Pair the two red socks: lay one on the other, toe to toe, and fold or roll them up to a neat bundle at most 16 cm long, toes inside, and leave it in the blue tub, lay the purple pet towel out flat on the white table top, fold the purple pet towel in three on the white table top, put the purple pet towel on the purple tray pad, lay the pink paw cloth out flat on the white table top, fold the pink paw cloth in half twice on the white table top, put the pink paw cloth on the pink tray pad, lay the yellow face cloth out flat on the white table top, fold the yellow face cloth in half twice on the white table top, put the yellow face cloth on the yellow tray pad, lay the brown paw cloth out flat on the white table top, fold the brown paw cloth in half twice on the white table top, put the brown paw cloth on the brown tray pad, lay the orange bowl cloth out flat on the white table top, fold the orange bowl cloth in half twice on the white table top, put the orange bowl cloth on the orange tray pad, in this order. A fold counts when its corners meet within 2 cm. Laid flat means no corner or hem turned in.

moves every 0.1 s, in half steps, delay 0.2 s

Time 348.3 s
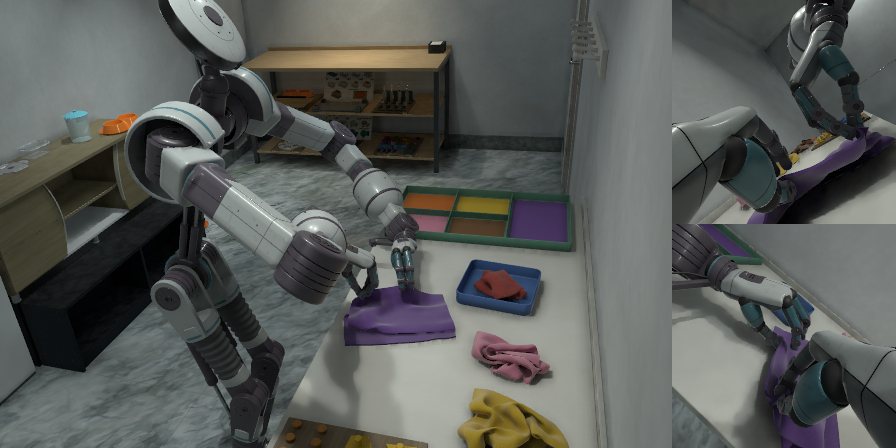C527 R500737615500600500600500491000t520556650i530570655m506565652e478652506 L533740620502564424499576564016t521460653i530424655m506424654e486680767

R494502499 L524506496
R494500499 L528504495
R494500499 L528502495
R491500497 L528500495
R491500497 L530502497500500500500
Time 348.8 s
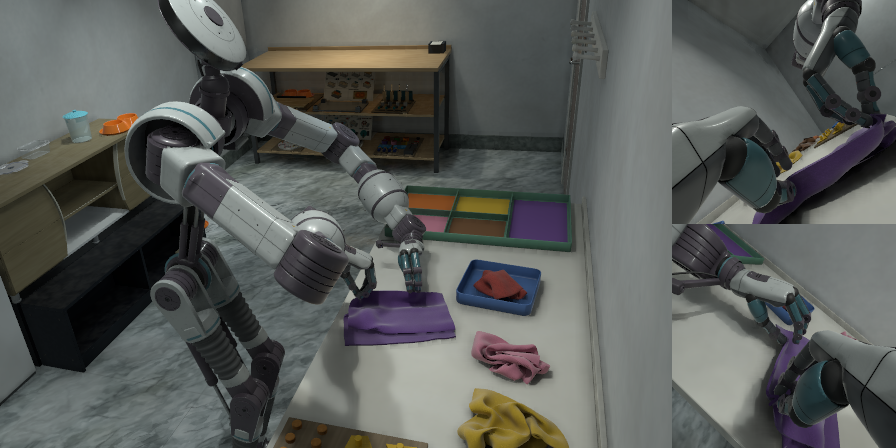C527 R499738615501600500600499491000t520556650i530570655m506565652e479651506 L539741618501564423499577564016t521460653i530424655m506424654e490681764

R492500499 L530500499
R494500499 L531500501
R492500499 L529498501e516492489
R490500500 L529498501
R490500500 L527498501
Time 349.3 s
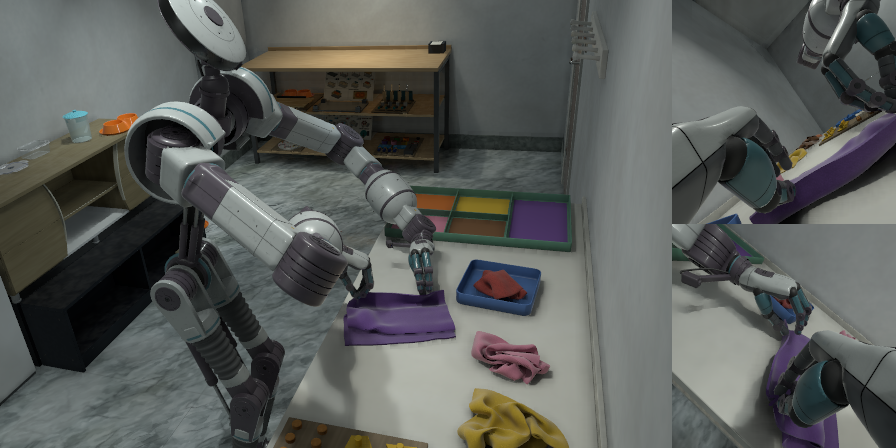C527 R497738614500600500600500491000t520556650i530570655m506565652e478652505 L547741618501564423499577564016t521460653i530424655m506424654e493680761

R492500499 L522498500
R494500499 L518498499
L512498500
hold
R498500500
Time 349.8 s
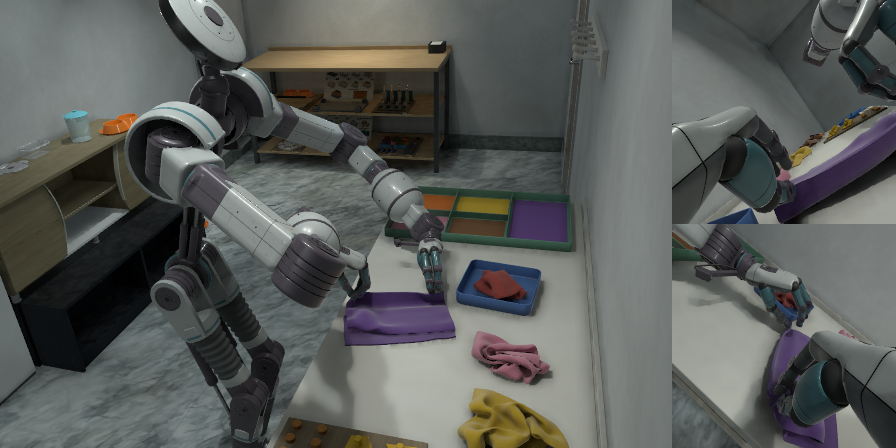C527 R495738614501600500600500491000t520556650i530570655m506565652e477653505 L552740618501564423499577564016t521460653i530424655m506424654e496679759

hold
hold
hold
L502500500504500501500t500501500i500499500m500498500
L506500501510502500500t500502500
L510500500516502499500t500505500i500495500m500495500
